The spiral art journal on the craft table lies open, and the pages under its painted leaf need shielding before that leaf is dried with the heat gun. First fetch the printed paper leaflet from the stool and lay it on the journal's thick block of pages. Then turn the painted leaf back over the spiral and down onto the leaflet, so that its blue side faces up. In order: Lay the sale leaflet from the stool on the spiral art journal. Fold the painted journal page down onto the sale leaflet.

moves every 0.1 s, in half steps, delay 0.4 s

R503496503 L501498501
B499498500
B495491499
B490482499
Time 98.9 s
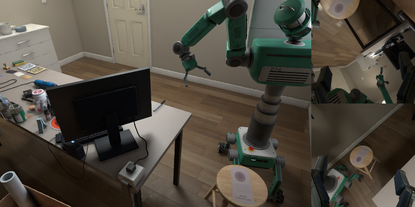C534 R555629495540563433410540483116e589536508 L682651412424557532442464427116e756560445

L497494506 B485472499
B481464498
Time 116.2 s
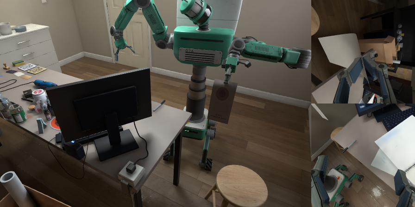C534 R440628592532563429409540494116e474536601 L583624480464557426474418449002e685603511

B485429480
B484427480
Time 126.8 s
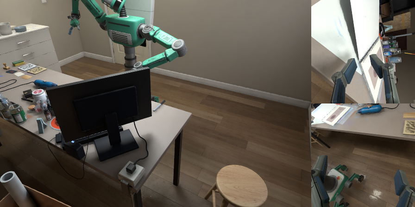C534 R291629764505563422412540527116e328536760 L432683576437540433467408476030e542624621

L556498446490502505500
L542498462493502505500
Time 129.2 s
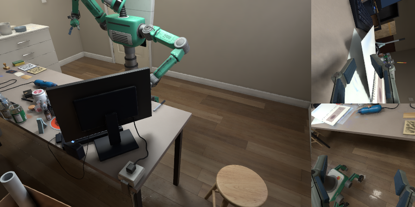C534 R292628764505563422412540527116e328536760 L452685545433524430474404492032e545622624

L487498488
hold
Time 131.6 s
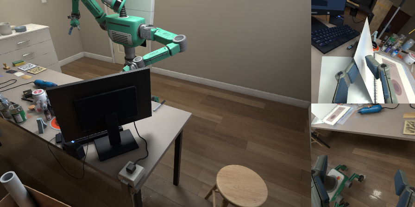C534 R292628764505563422412540527116e328536760 L429655551434529431430445545013e541616620

L453480547483514468500
L452482545483514468500
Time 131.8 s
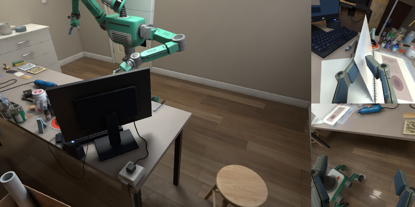C534 R292629764505563422412540527116e328536760 L425651555434532432426457551013e539614618

L452488545485514468500
L453492547485516468504
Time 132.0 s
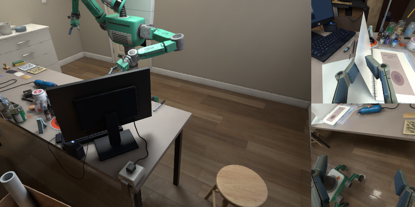C534 R292628764505563422412540527116e328536760 L420648559435535432424470557013e536613616

L453496547485516468500
L454500545485518468500e441478476
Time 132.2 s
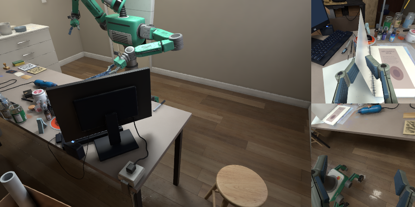C534 R292628764505563422412540527116e328536760 L415646564436538433424482563013e532611613

L453506544487518470500
L454510542487518470508
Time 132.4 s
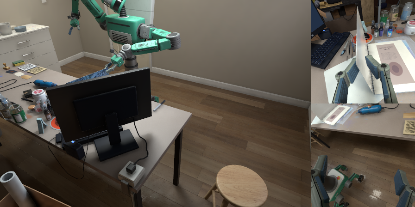C534 R291629764505563422412540527116e328536760 L410645569437542434426495567013e527608611

L457514539486518471500
L458518541486520471504
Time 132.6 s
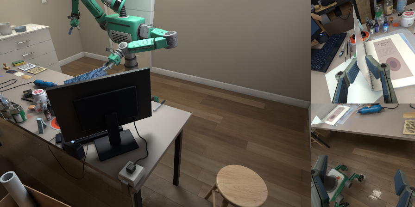C534 R291629764505563422412540527116e328536760 L405645573439546436431507572013e521605608

L460522539487520470500
L460522536486520471500e434482490
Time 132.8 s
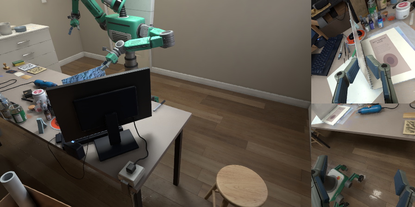C534 R291629764505563422412540527116e328536760 L399646578440550437437519575017e515603606

L461530538486522471500e436488491
L463536539487522472500e433488494
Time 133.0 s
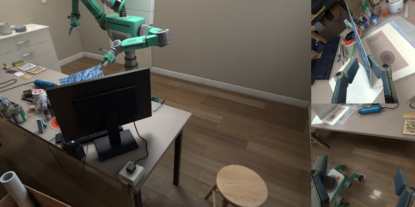C534 R291629764505563422412540527116e328536760 L395647582442553439445530578021e508600604

L467538537487522472500e433490497
L470542537486524474500
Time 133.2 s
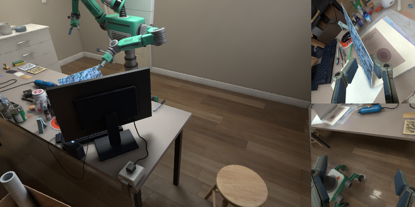C534 R291629764505563422412540527116e328536760 L390650586443557440455539580025e501597603

L471546536484524475500
L474548533484524475500
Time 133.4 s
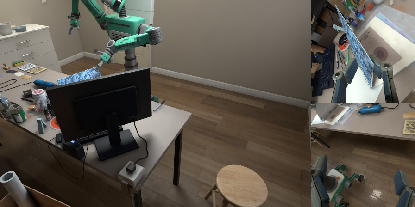C534 R291629764505563422412540527116e328536760 L386653590445560442466548581025e494596602

L478552531484524475500
L482556529484524475500e444512503
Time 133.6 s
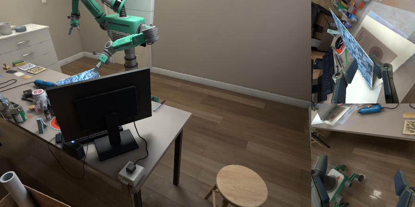C534 R291629764505563422412540527116e328536760 L382658594446562443478555581025e487594601

L486556525485524478500
L487554521483524480500
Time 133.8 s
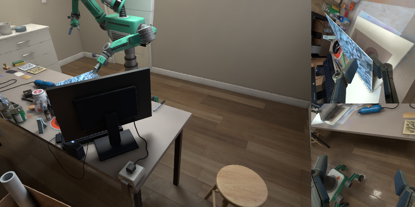C534 R291629764505563422412540527116e328536760 L378663598447564444491561579025e480594601

L491552516483522483500
L494544513486520485500e466520505
